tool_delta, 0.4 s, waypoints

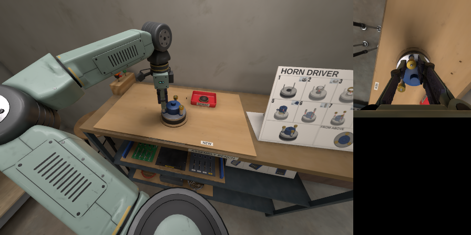R -60 321 418, 0 100 0, -15 0 99, 27. Base. Camera 436, 0 70 71, 100 0 0

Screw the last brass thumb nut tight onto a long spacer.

R500500500500500488500 B500500500
